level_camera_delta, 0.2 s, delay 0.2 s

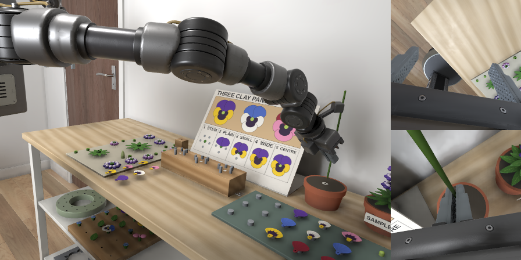R 399 258 739, 66 68 31, 42 0 -91, 4. L -597 83 1275, 0 100 0, 100 0 -6, 110. Base. Camera 399, 2 26 97, 100 -6 0

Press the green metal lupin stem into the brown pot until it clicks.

R499506501500500500497 L499500500 B500500500
